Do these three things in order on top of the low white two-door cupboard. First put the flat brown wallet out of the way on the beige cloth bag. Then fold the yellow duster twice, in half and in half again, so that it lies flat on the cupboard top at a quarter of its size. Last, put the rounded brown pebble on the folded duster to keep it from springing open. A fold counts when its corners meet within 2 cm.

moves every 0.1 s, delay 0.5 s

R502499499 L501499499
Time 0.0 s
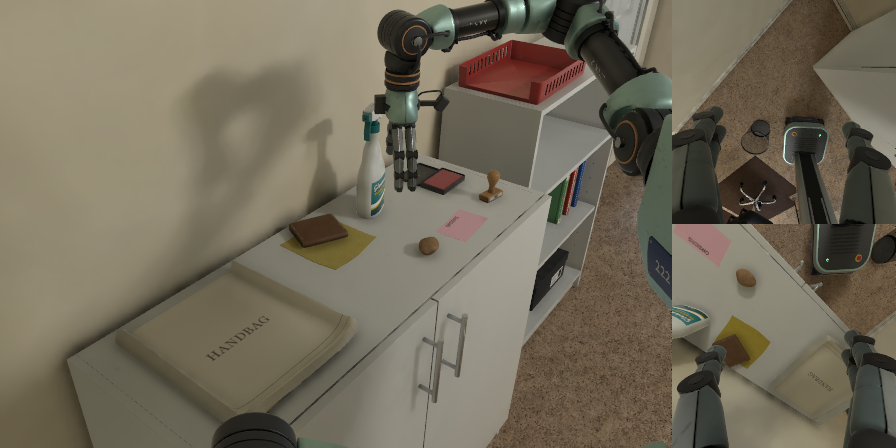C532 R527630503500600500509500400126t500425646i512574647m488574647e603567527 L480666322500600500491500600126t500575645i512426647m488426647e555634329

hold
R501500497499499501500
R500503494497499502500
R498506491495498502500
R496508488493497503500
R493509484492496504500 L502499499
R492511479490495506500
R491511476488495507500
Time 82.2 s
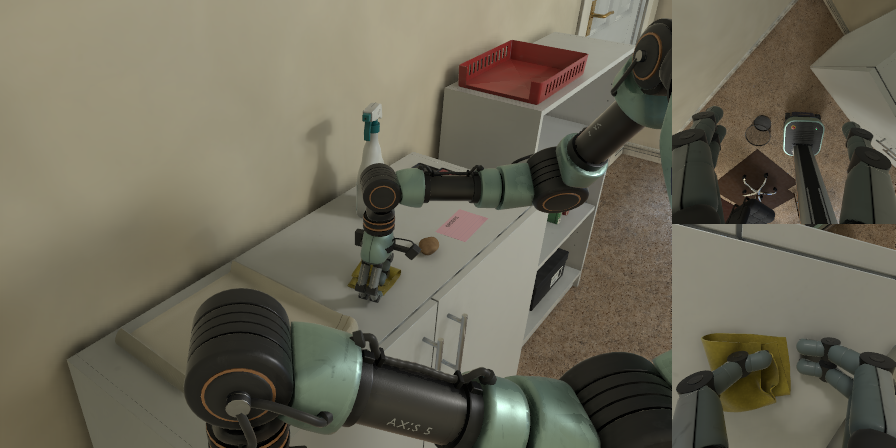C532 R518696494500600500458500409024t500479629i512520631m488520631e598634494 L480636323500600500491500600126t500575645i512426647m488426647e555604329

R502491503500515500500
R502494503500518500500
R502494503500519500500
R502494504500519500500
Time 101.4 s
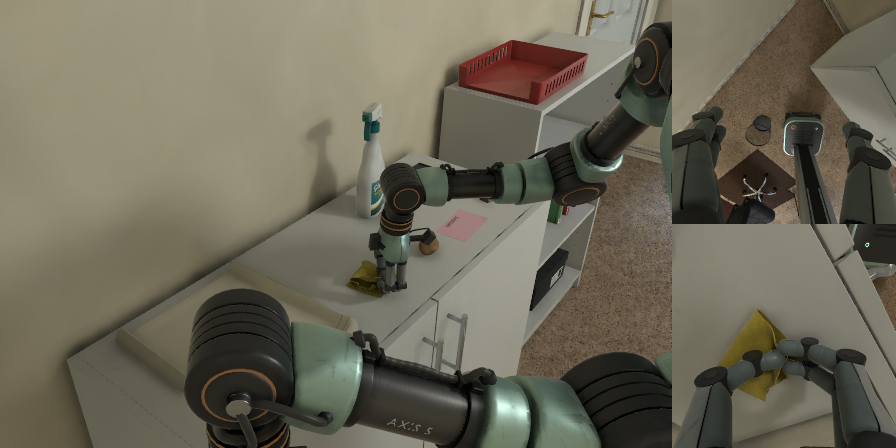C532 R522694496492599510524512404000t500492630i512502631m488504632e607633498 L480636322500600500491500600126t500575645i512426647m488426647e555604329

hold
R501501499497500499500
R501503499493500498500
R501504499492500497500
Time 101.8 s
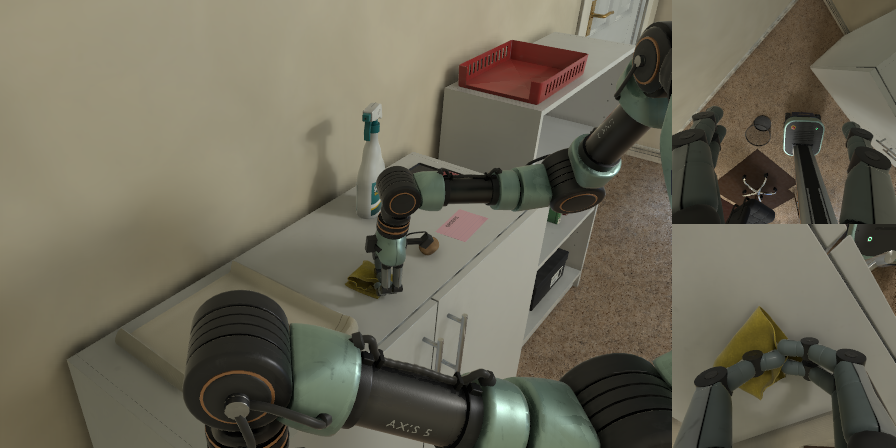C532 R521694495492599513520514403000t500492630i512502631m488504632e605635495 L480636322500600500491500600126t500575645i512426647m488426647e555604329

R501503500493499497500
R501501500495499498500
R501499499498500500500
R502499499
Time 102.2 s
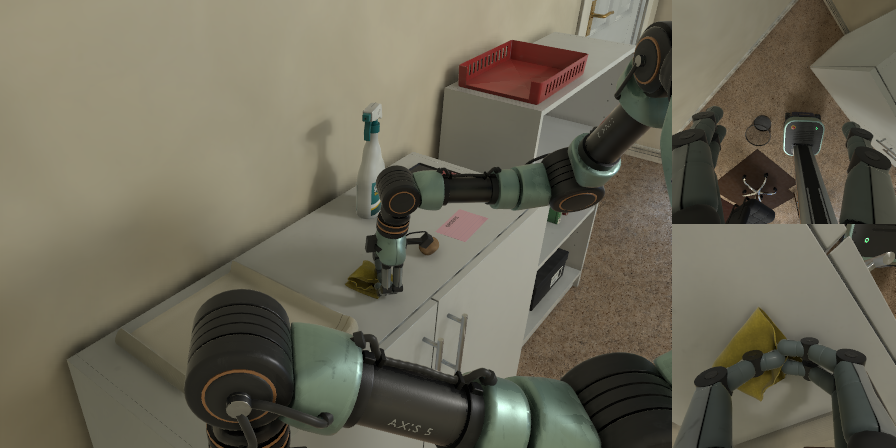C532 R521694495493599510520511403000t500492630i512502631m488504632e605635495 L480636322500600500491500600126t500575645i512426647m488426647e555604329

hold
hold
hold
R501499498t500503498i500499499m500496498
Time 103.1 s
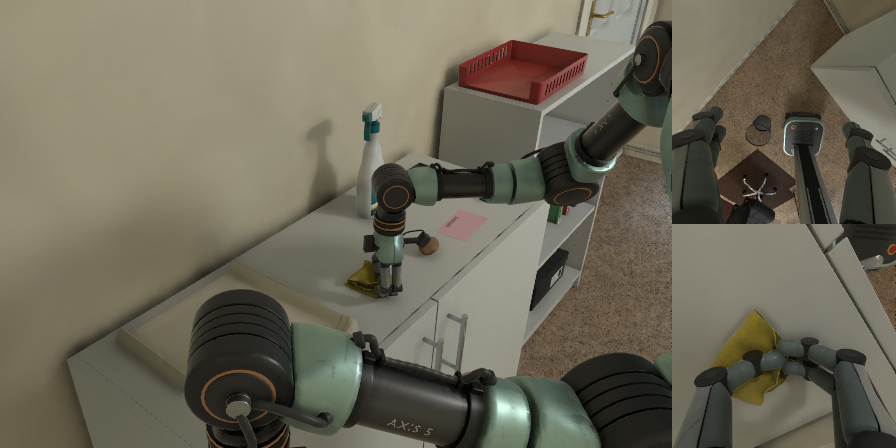C532 R521696495496600501521502402000t500492630i512502631m488504632e603633498 L480636322500600500491500600126t500575645i512426647m488426647e555604329

R502499496t500499499
R502499496
hold
R501498498
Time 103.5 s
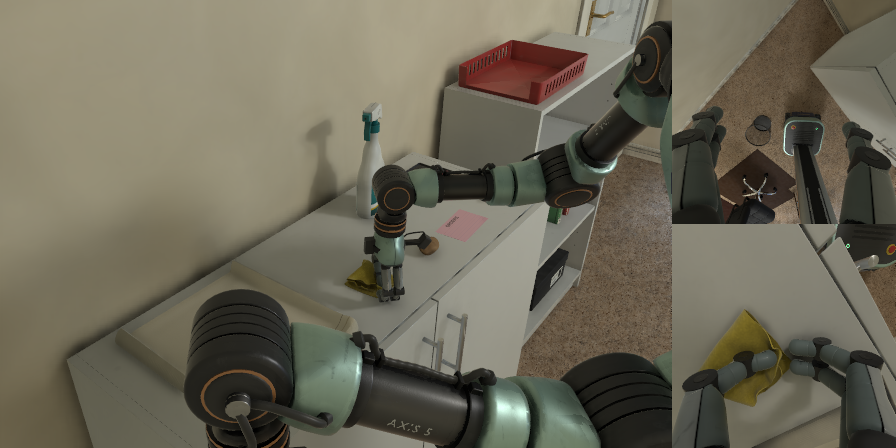C532 R522696493496600501521502402015t500482630i512514631m488515631e604634497 L480636322500600500491500600126t500575645i512426647m488426647e555604329

R501497496497500499500
R501496494495500499500
R500497493496501499500
R500498492497502500500
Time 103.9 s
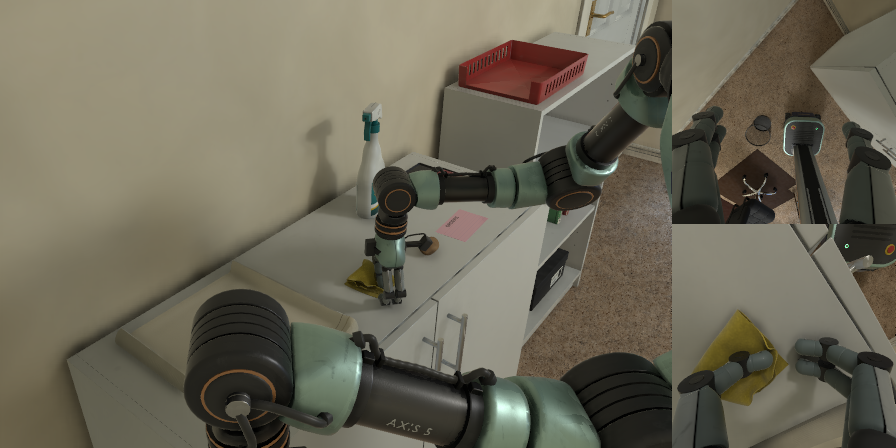C532 R522696492496600501521502402021t500480629i512519631m488519631e604634496 L480636322500600500491500600126t500575645i512426647m488426647e555604329

R501499491498502500500
R501498492499502500500
R501491494
R501483497500501500500
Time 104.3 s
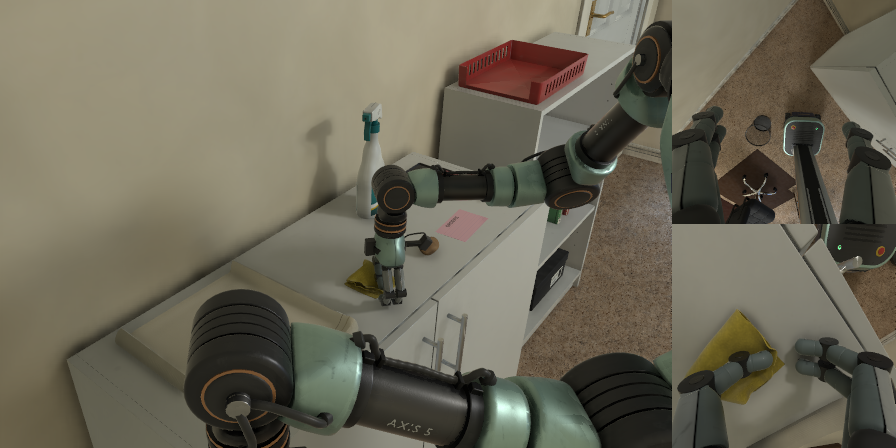C532 R522695490497600497521497402021t500480629i512519631m488519631e603634496 L480636322500600500491500600126t500575645i512426647m488426647e555604329

R501481501500504500500
R500484503500508499500
R500488504500513499500
R500492503500517500500
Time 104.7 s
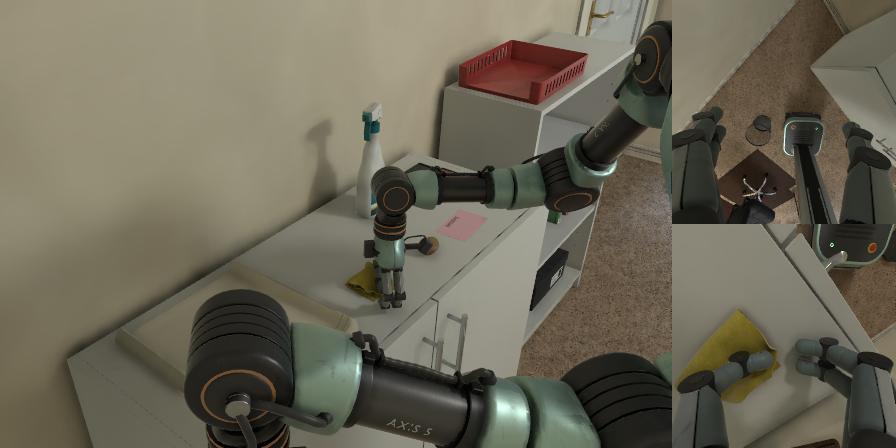C532 R522695487497600494518495402021t500480629i512519631m488519631e603635495 L480636322500600500491500600126t500575645i512426647m488426647e555604329

R501495503500519500500
R501495504500519499500
R501495504500519499500
R500495504500519499500
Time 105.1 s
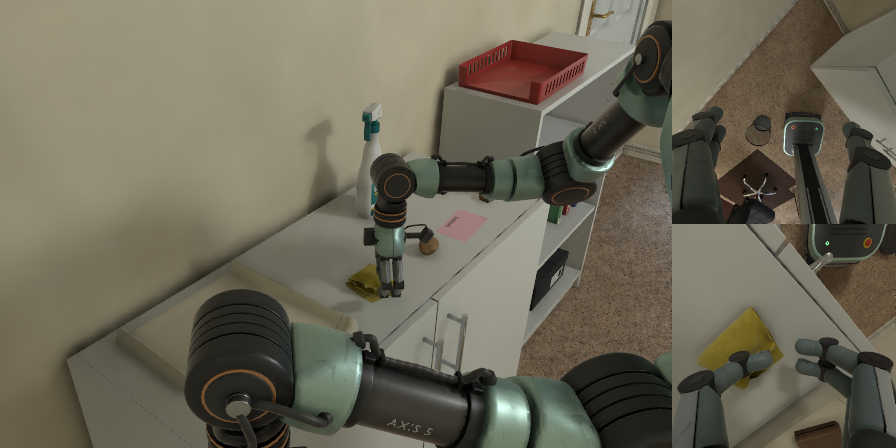C532 R521688488498600495510495401021t500480629i512519631m488519631e603633498 L480636322500600500491500600126t500575645i512426647m488426647e555604329

R500496504500519499500
R500496505500519500500
R501496504500519500500
R501495504500518499500
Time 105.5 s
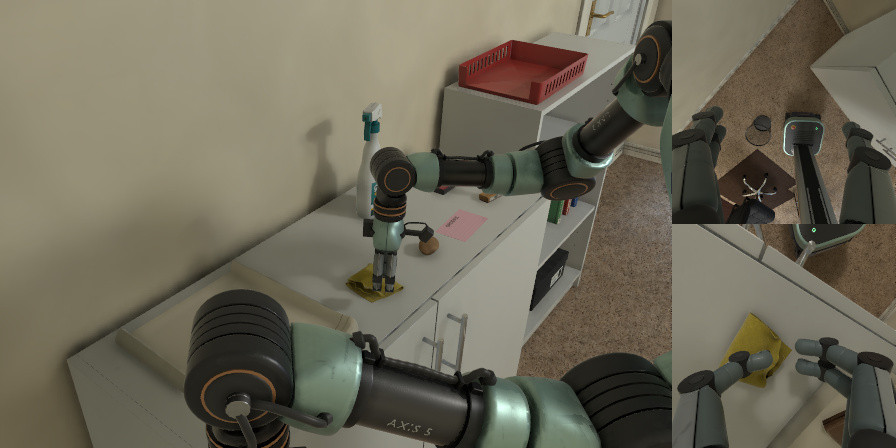C532 R521686490497600495479495402021t500480629i512519631m488519631e602631500 L480636322500600500491500600126t500575645i512426647m488426647e555604329

R501495504500519499500
R500496505501519500500
R500496504501519500500
R500495504500519499500
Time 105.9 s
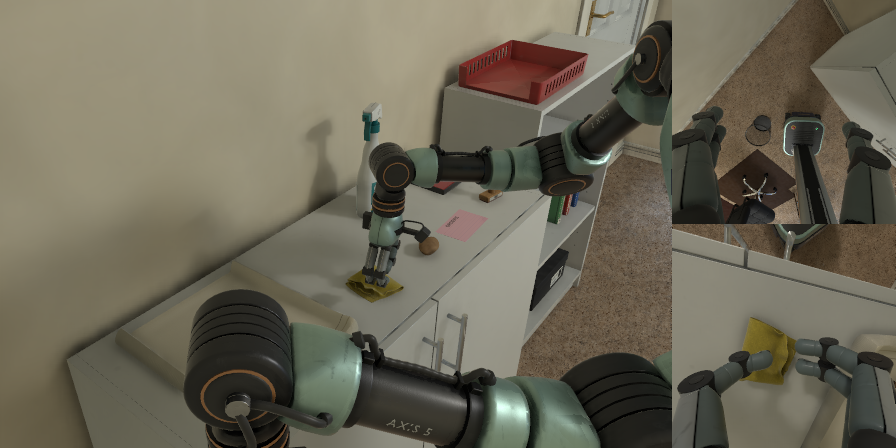C532 R521685491497600496456495411021t500480629i512519631m488519631e602630501 L480636322500600500491500600126t500575645i512426647m488426647e555604329

R501495504500518499500
R501496504500519500500
R500496504500519500500
R500495504500519499500
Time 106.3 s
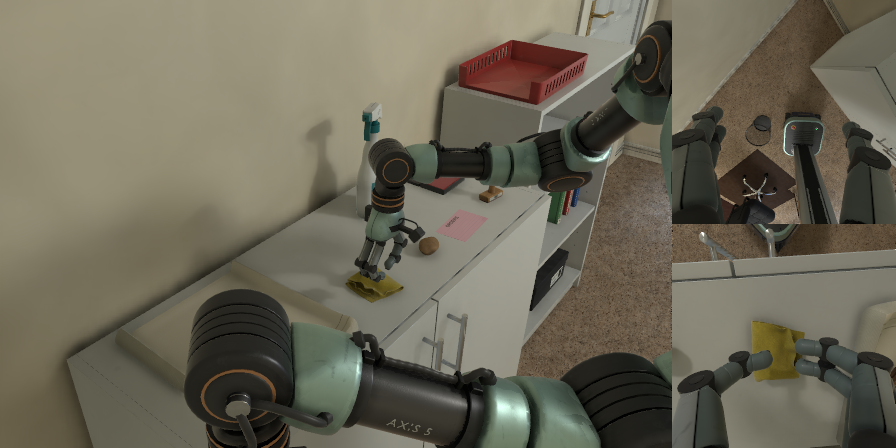C532 R520683493497600497432496426021t500480629i512519631m488519631e602629503 L480636322500600500491500600126t500575645i512426647m488426647e555604329

R500495504500519499500
R500495504500519500500
R500495505500519500500
R501495505500519499500
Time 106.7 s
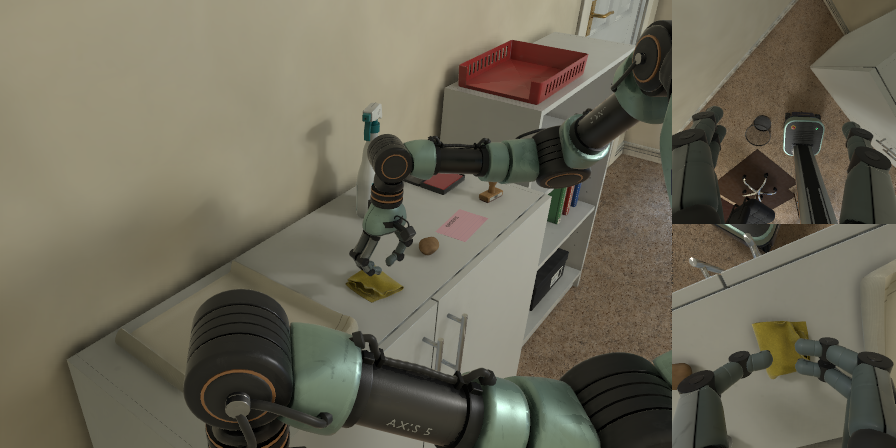C532 R520682495497600498415496448021t500480629i512519631m488519631e601628504 L480636322500600500491500600126t500575645i512426647m488426647e555604329

R501496504500518499500
R500496504501519500500
R500495504501519500500
R500495504500518499500
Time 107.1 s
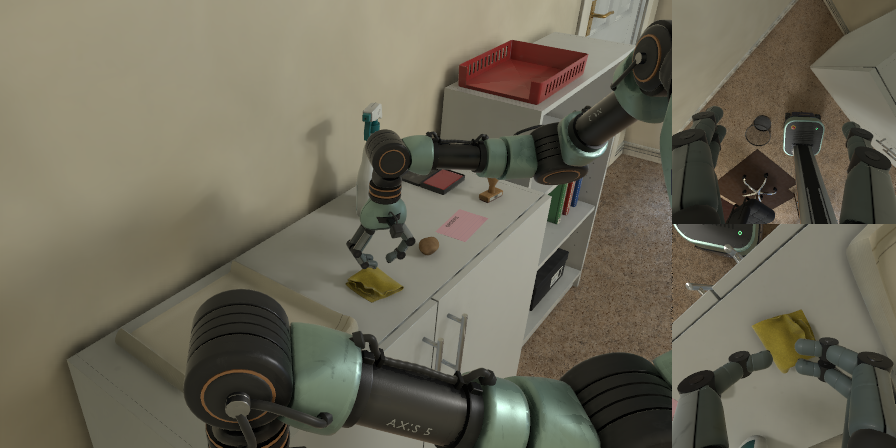C532 R520681497498600499404497474021t500480629i512519631m488519631e601627505 L480636322500600500491500600126t500575645i512426647m488426647e555604329

R501496504500518499500
R501496504500519500500
R500495504500519500500
R500495504500518499500
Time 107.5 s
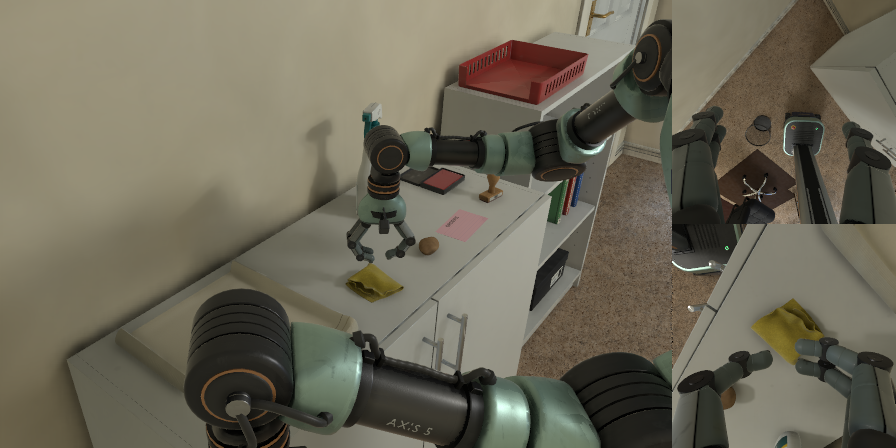C532 R519679500498600500400498502021t500480629i512519631m488519631e600625506 L480636322500600500491500600126t500575645i512426647m488426647e555604329

R501496503500515499500
R501497502500512500500
R501497501500507500500
R501498500
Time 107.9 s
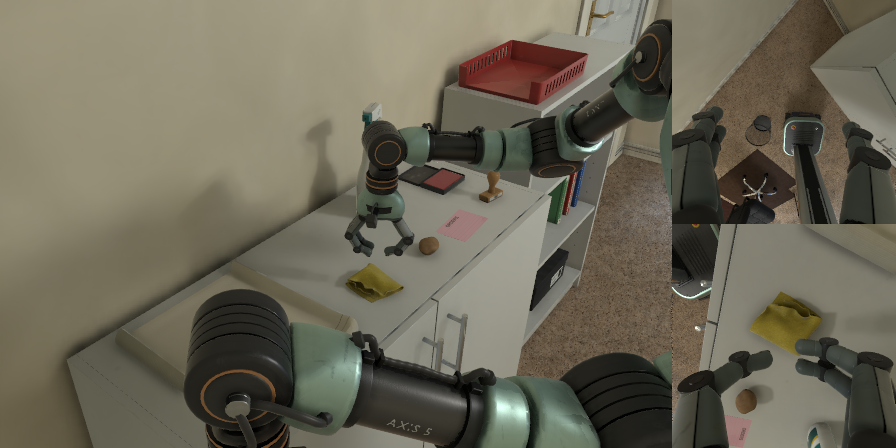C532 R519678502499600500404499529021t500480629i512519631m488519631e599624507 L480636322500600500491500600126t500575645i512426647m488426647e555604329

hold
hold
Rt500502506i500494502m500494502
Rt500505506
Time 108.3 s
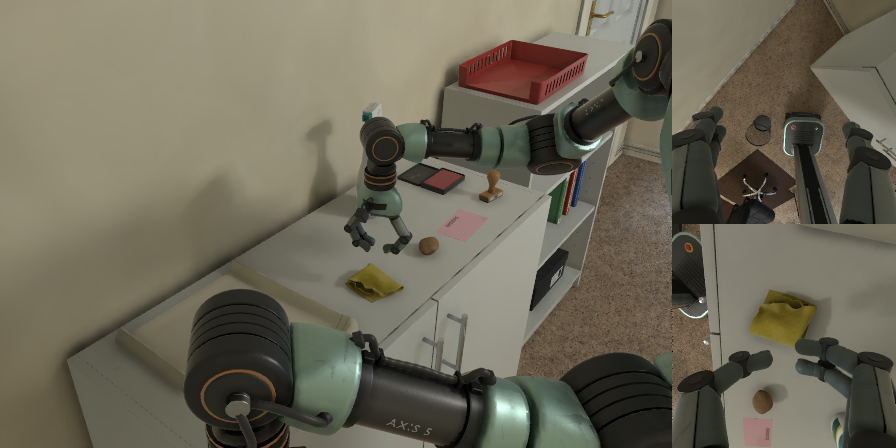C532 R519677503500600500412500548021t500480629i512519631m488519631e598623508 L480636322500600500491500600126t500575645i512426647m488426647e555604329

Rt500506505i500494502m500494502
Rt500509502i500494502m500494502
Rt500509501i500494502m500494502
Ri500494502m500494502
Rt500503501i500494501m500494501
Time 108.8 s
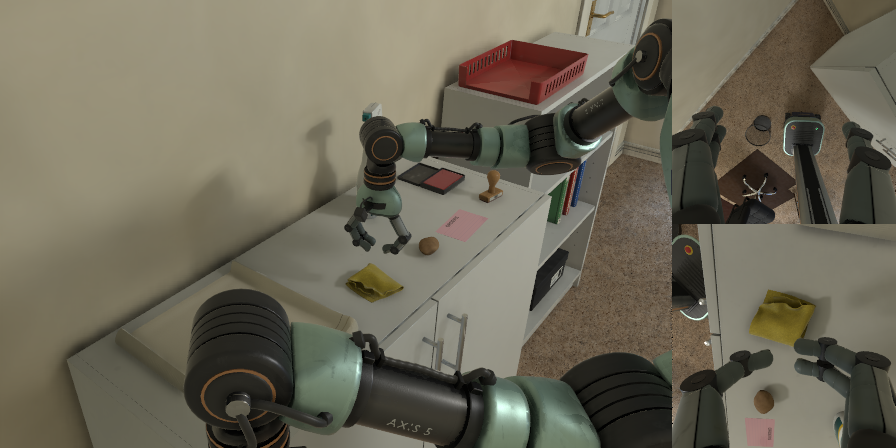C532 R519677503500600500413500549018t500481633i512516632m488516632e598623508 L480636322500600500491500600126t500575645i512426647m488426647e555604329

Ri500496502m500496502
Rt500500502i500499503m500498503
Ri500501503m500500503
Rt500499501i500502503m500502503
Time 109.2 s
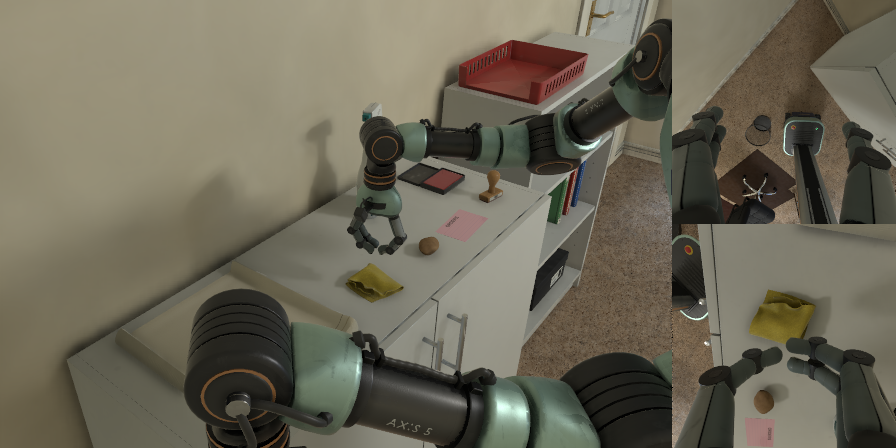C532 R519677503500600500413500549001t500491636i512509635m488509635e598623508 L480636322500600500491500600126t500575645i512426647m488426647e555604329

Rt500499501i500503504m500503504
R502499499501501500500t500499501i500503503m500504503
R502499499501504500500t500498502i500503503m500504503
R502500498500508500500t500497503i500504503m500504503
R502501498500513500500t500496504i500504503m500503503
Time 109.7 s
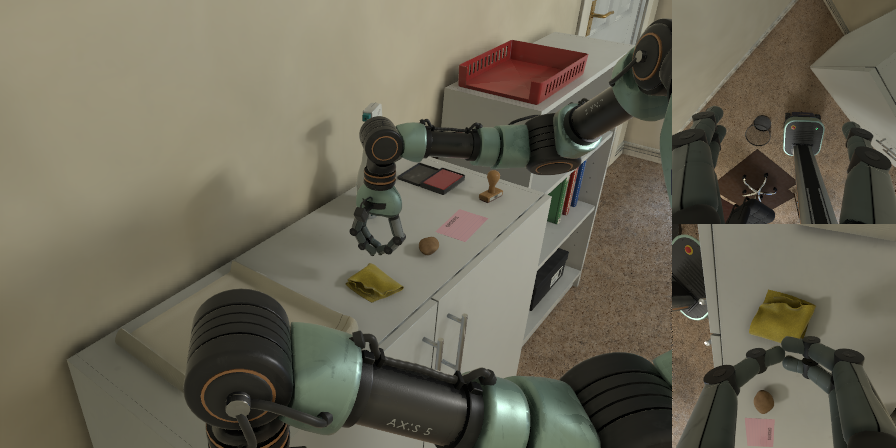C532 R519677503500600500413500549000t500492638i512507639m488506639e598623508 L480636322500600500491500600126t500575645i512426647m488426647e555604329

R503502498500517500500t500496504i500504503m500503503
R503502498500518501500t500496503m500502502
R502502497500519501500
R502502497500519500500
R502502497500519500500
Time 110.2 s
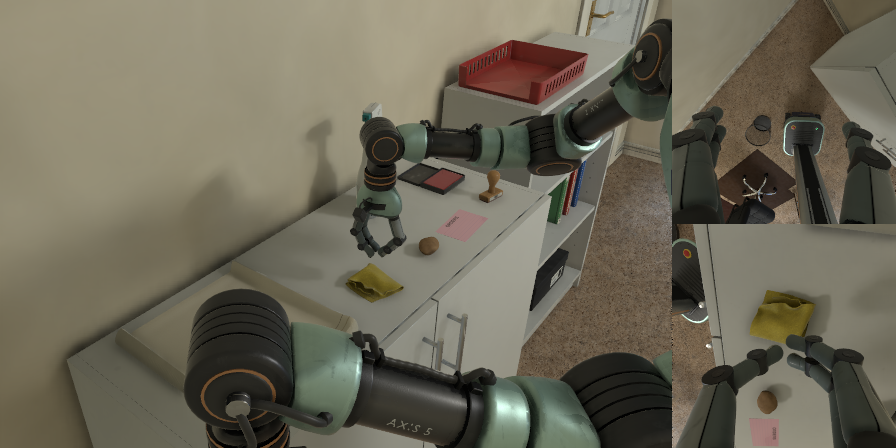C532 R519677503500600500416500554004t500490641i512511643m488511643e598624508 L480636322500600500491500600126t500575645i512426647m488426647e555604329

R502502497500518500500
R503502496500518500500
R503502497500518500500
R503502497500518500500
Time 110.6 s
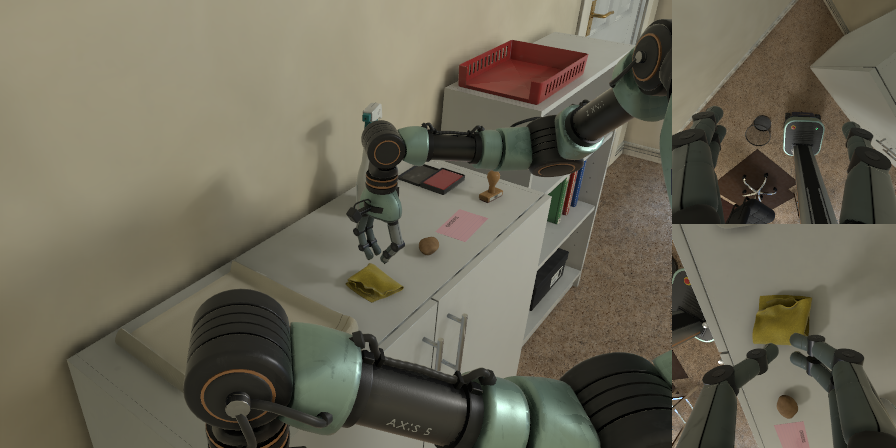C532 R519678502500600500432500573012t500485645i512514646m488514646e599624507 L480636322500600500491500600126t500575645i512426647m488426647e555604329

R503502497500518500500
R503502497500518500500
R503502497500518500500
R503502497500519500500
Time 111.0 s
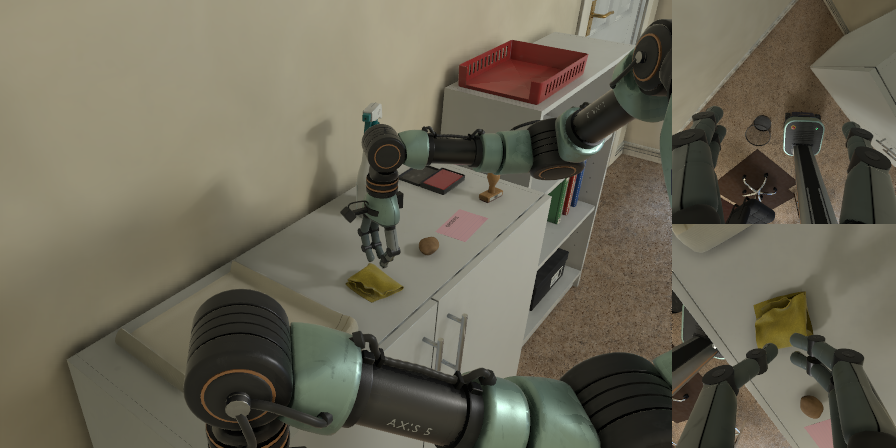C532 R520680501500600500455500589012t500485645i512515646m488514646e599625506 L480636322500600500491500600126t500575645i512426647m488426647e555604329

R502502497500519500500
R502502497501518500500
R502502498501518500500
R503502497500518501500
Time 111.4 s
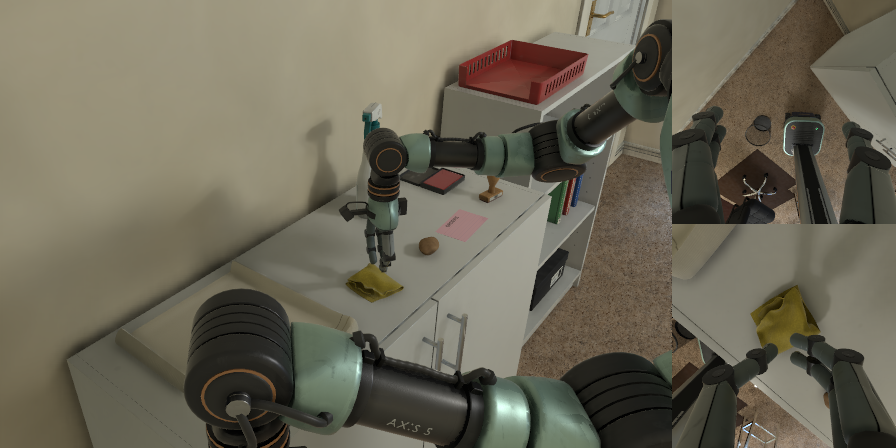C532 R520681500500600499480501598012t500485645i512515646m488514646e600626506 L480636322500600500491500600126t500575645i512426647m488426647e555604329

R503502498500515501500
R502501498500511500500
hold
R501499499500502500500
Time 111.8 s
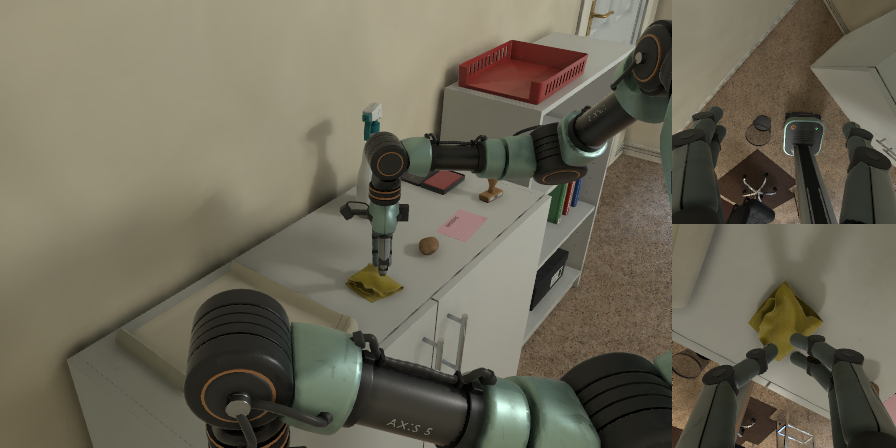C532 R521683499500600500507500600012t500485645i512515646m488514646e600627505 L480636322500600500491500600126t500575645i512426647m488426647e555604329

hold
hold
Rt500490500
Rt500487500
